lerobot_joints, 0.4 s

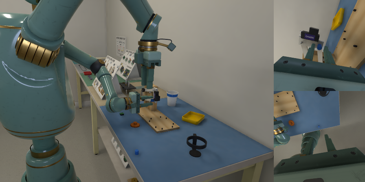R joints -23 137 23 119 143 -73 62, 389 -293 299, 0 0 -100, 0 -100 0, 36. L joints 66 5 -117 79 8 -108 66, 557 7 108, 100 1 0, 0 0 -100, 30. Torso joints 412. Base. Camera 95 -908 486, 36 88 -30, 93 -38 2
{"right_j1.pos": -22.9, "right_j2.pos": 136.5, "right_j3.pos": 23.3, "right_j4.pos": 119.2, "right_j5.pos": 143.3, "right_j6.pos": -73.1, "right_j7.pos": 62.0, "right_grip.pos": 32, "left_j1.pos": 65.8, "left_j2.pos": 5.2, "left_j3.pos": -117.3, "left_j4.pos": 78.9, "left_j5.pos": 7.6, "left_j6.pos": -107.6, "left_j7.pos": 66.0, "left_grip.pos": 27, "t1.pos": 412.3, "forward.pos": 0.0, "left.pos": 0.0, "turn_left.pos": 0.0}

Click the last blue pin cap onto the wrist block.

{"right_j1.pos": -22.9, "right_j2.pos": 136.6, "right_j3.pos": 23.3, "right_j4.pos": 119.1, "right_j5.pos": 143.3, "right_j6.pos": -73.2, "right_j7.pos": 61.9, "right_grip.pos": 32, "left_j1.pos": 65.4, "left_j2.pos": 9.4, "left_j3.pos": -114.0, "left_j4.pos": 96.3, "left_j5.pos": 18.5, "left_j6.pos": -117.3, "left_j7.pos": 58.4, "left_grip.pos": 27, "t1.pos": 412.0, "forward.pos": 0.0, "left.pos": 0.0, "turn_left.pos": 0.0}
